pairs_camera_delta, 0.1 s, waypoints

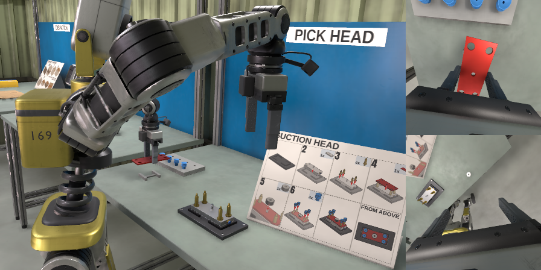R 113 -3 710, -3 96 27, 19 27 -94, 110. L -205 91 1425, -3 96 27, 57 24 -79, 56. Base. Camera 563, 3 -96 -27

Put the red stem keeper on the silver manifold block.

R: position x=+0 y=+0 z=+1 | L: position x=+32 y=-18 z=-28 rotation rx=-0.2 ry=+3.3 rz=+1.0 grip=-10 | base forward=-1 left=+0 turn_left=+0.0
